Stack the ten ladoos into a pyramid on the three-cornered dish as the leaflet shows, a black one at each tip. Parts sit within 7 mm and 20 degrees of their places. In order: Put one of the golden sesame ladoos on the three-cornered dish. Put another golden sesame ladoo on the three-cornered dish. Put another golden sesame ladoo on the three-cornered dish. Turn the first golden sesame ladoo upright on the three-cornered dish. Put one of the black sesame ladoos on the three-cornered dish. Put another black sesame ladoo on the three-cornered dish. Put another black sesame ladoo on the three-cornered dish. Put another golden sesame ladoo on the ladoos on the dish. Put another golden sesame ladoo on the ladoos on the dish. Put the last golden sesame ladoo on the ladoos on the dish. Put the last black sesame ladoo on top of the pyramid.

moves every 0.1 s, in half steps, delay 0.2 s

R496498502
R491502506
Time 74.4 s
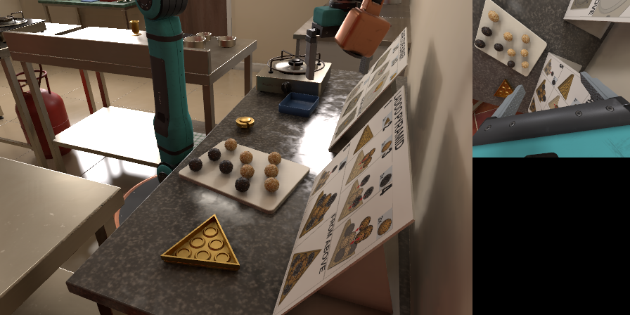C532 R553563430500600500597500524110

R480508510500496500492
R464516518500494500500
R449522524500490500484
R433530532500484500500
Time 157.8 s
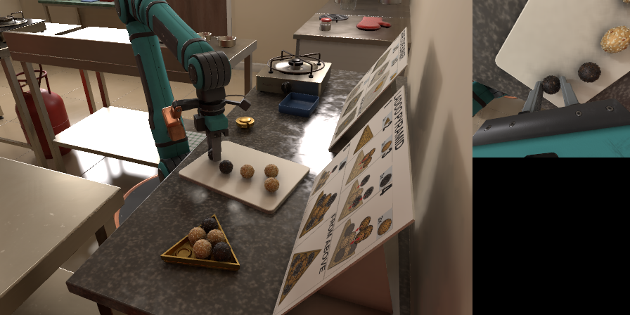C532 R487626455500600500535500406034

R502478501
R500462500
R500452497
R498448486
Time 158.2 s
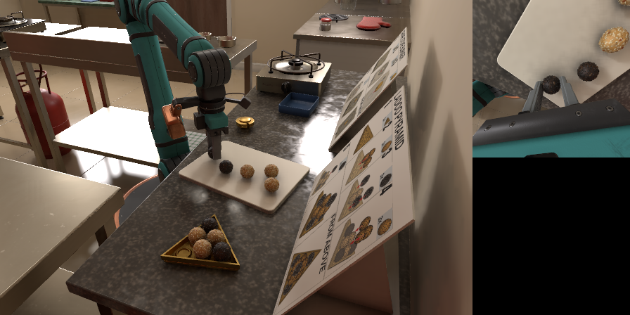C532 R487624455500600500535500406034

R497448470
R495458446
R494468425
R491480413
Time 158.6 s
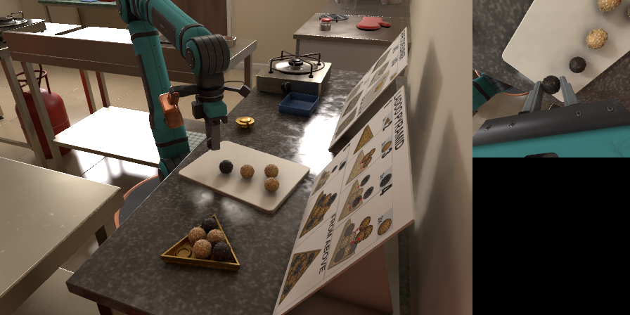C532 R486616452500600499535499406034

R487488408
R484492408
R485494411
R484492412
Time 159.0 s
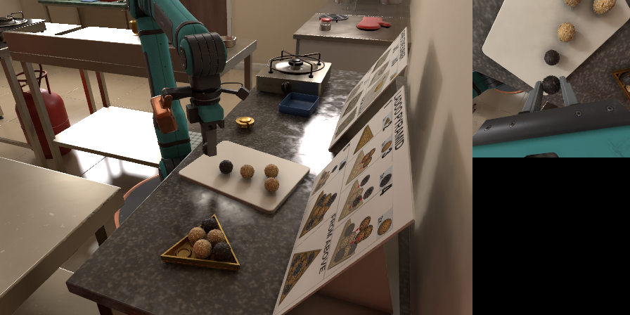C532 R485612437500600500535500406034

R482492411
R482494411
R485494411
R486496412
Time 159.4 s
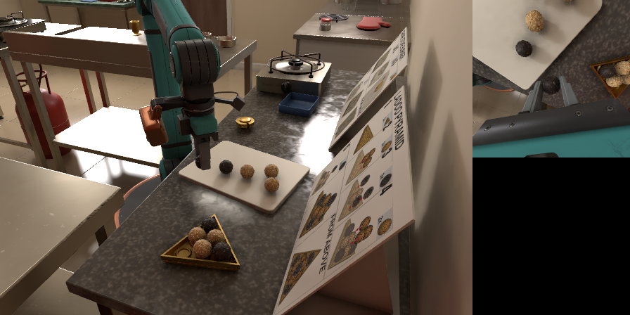C532 R482611421500600500535500406034

R487498415
R485500414
R486502412
R486504412
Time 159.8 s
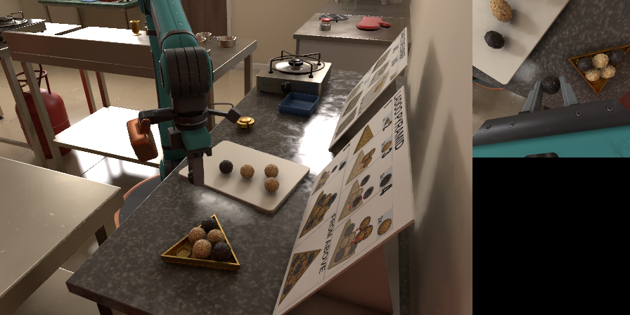C532 R480611405500600500535500406034

R488506413
R488508413
R490508414
R489512419
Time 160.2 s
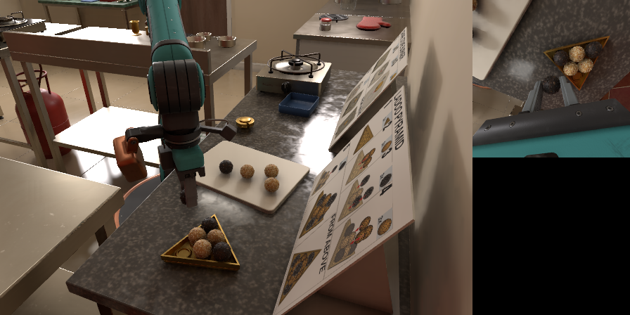C532 R477612390500600500535500406034

R488518430
R492526451
R496534472
R498536489
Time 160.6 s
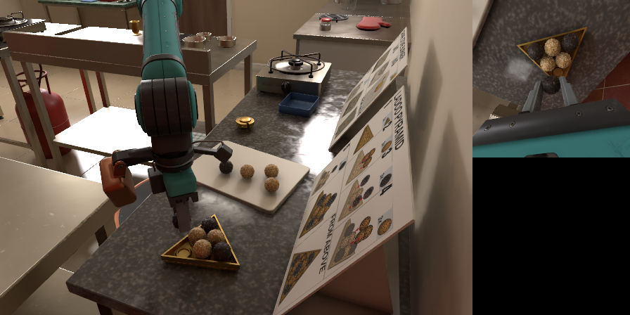C532 R475615376500600500535500406034

R500534497
R501530498
R500528500
R500524500
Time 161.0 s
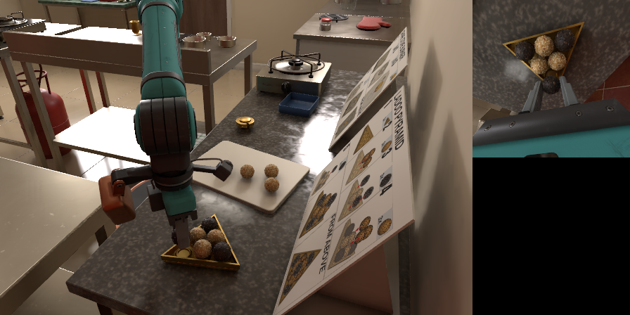C532 R475621373500600500535500406034

R500518500
R500512503
R500508503
R499504502
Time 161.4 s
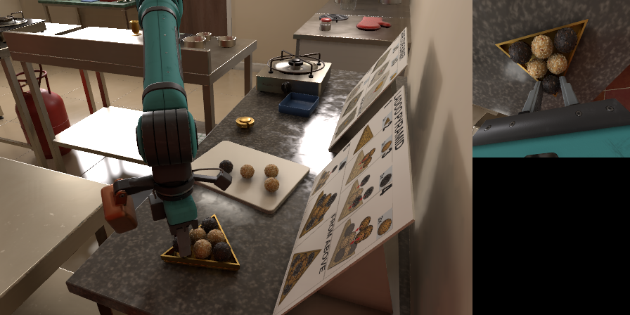C532 R475626373500600500535500406034

hold
hold
hold
R500498503500500500514
R500498503500500500510
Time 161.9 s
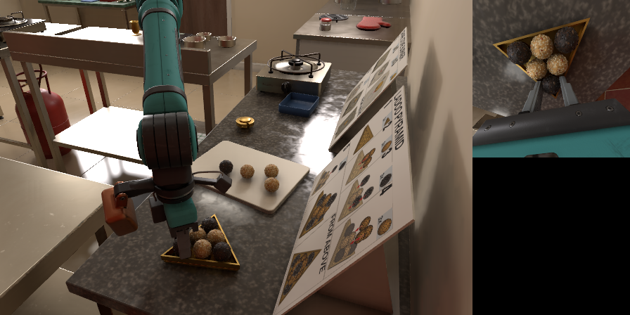C532 R475627373500600500535500406034

hold
hold
hold
R500494500
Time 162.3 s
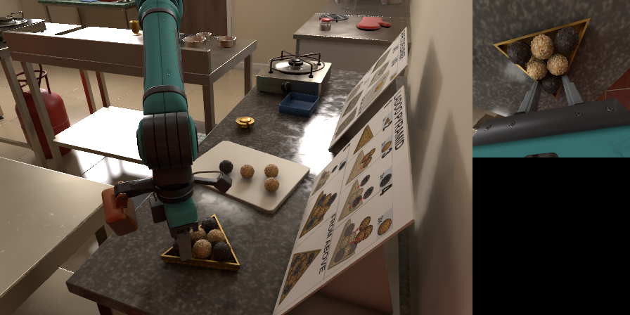C532 R475627373500600500535500406044

R502488501
R500480503
R500472503
R500466503
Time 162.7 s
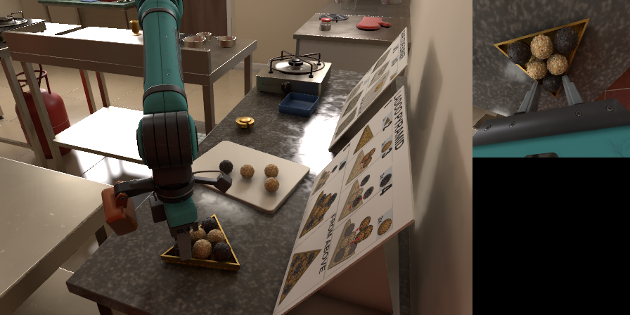C532 R475626373500600500535500406044

R499464502
R499462502
R499466502
R500476503
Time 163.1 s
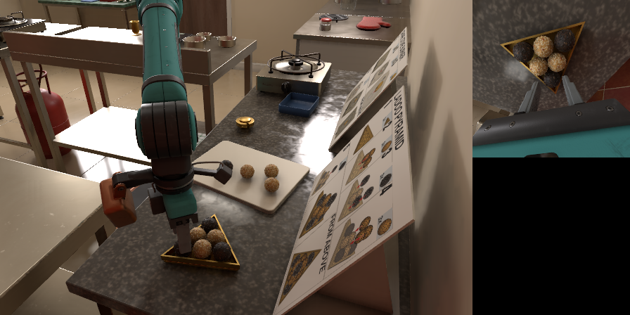C532 R475621373500600500535500406044

R500486503
hold
hold
hold
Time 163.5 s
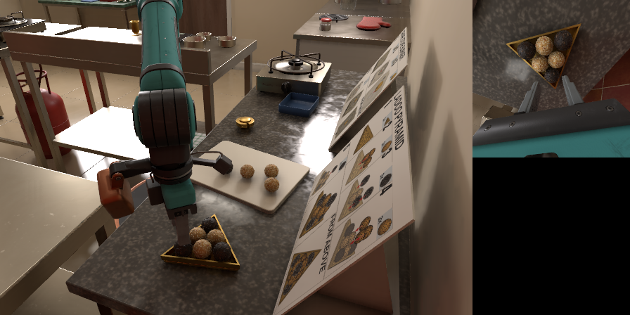C532 R475617373500600500535500406044

R509492512500498500500
R519486524
R531482541500494500500
R541484556500492500506
R551486569500488500500
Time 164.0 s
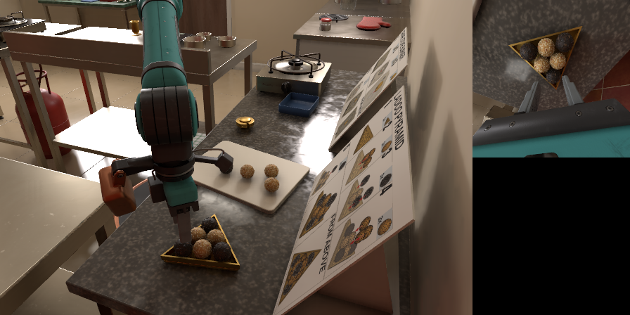C532 R477616374500600500535500406044

R560486580500486500500
R566488585500484500500
R566490588501482498500
R568492589501480498500
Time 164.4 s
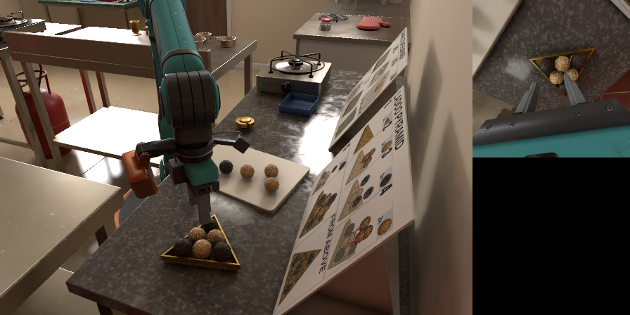C532 R485614385499600500541500409050

R567494591501480498500
R570494590501480498500
R571496589501478498500
R571498592501478498500
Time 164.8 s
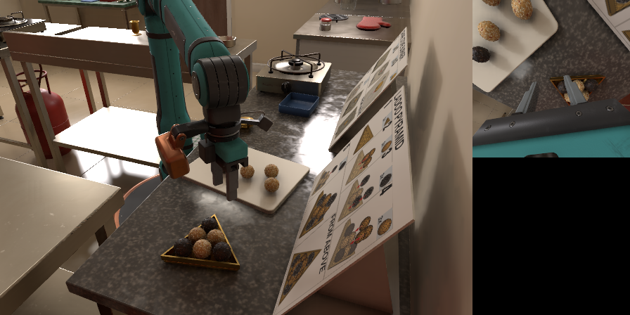C532 R497613400499600500551500414050

R570500593500480500500
R567504594501482498500
R567508591501484498500
R560516580501486498500
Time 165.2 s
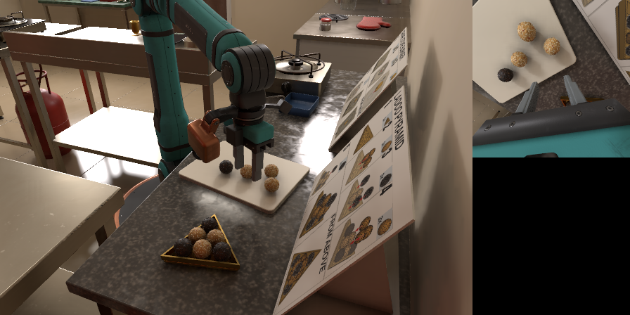C532 R509613416499600499562500421050

R551522571501490498500
R535530549501492498500
R521536531
R510536513
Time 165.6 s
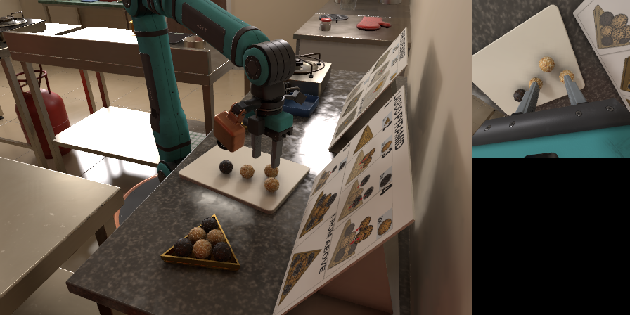C532 R520615430499600499568500427050

R504534505
R502528501
R502524501
R500520503
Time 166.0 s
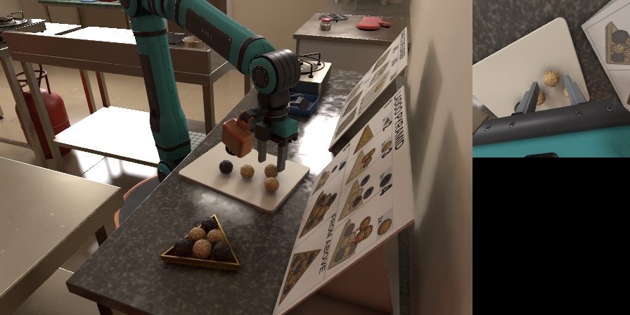C532 R522622434500600500570500428050

R500516503
R499510502
hold
hold
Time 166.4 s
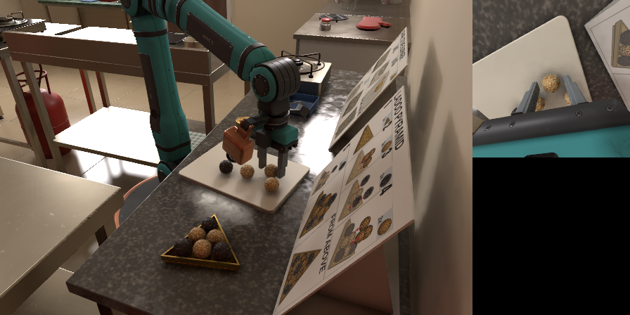C532 R523626434500600500570500428050

hold
R499498502500500500496
hold
R499498502500500500496
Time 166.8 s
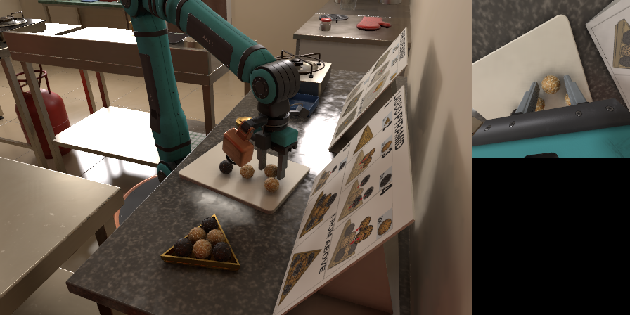C532 R523626434500600500570500428050

hold
R499498502500500500496
hold
R500498503498500499496
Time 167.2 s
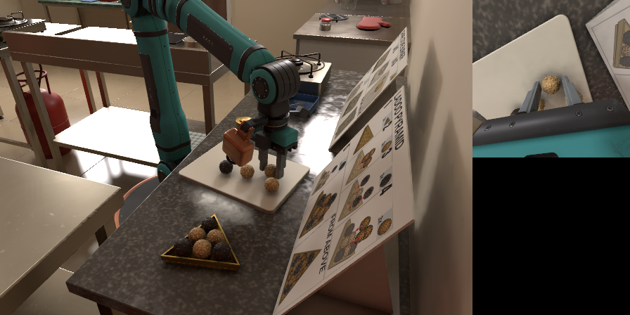C532 R523626434500600500569500428038

hold
R499496502500500500496
hold
hold
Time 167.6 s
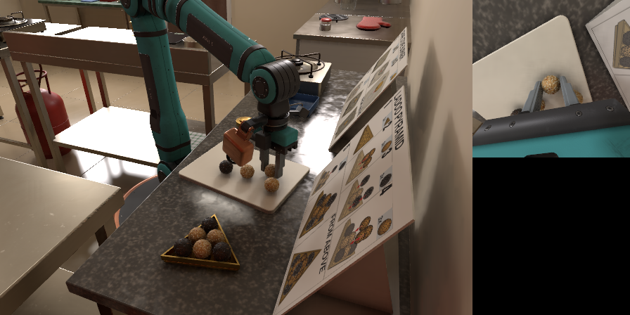C532 R523626434500600500570499428034

hold
R499488502
R500478503
R500462503
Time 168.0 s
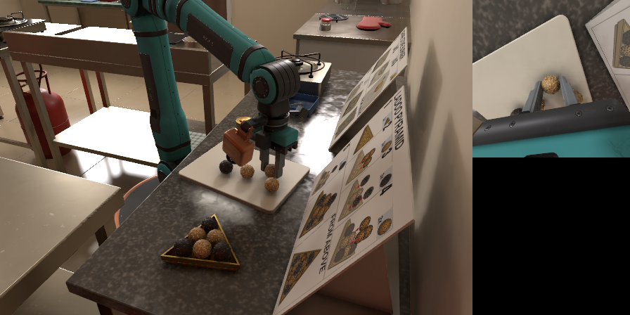C532 R523626434500600500569500428034

R499452502
R492442494
R486438482
R471448463
